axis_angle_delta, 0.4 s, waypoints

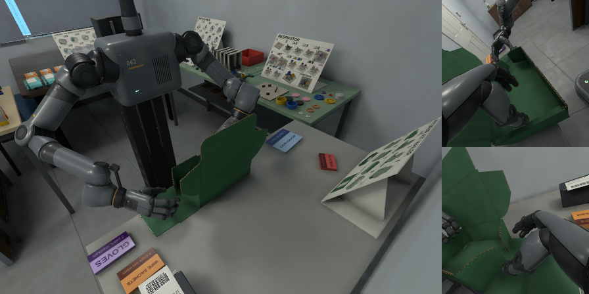R 499 -191 852, 3 88 -47, 99 2 11, 68, tips 17 4 124, 27 89 125, 6 90 124, -16 89 121. L 484 74 901, -1 0 -100, -5 100 0, 64, tips 17 -7 124, 27 -87 125, 6 -87 125, -16 -87 121. Base. Camera 1012 -361 1458, -62 48 -62, 64 77 -4

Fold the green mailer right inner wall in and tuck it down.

right position: 0.0 0.1 0.0; gripper: 6.8; thumb: 0.0 0.0 0.0; index: 0.0 0.0 0.0; middle: 0.0 0.0 0.0; ring: 0.0 0.0 0.0
left position: 0.3 -3.0 -5.5; rotation: 0.58 -0.08 0.81 3.8; gripper: 6.8; thumb: 0.0 0.3 0.0; index: 0.0 -0.2 0.0; middle: 0.0 -0.2 0.0; ring: 0.0 -0.2 0.0
base: 0.0 0.0 0.0
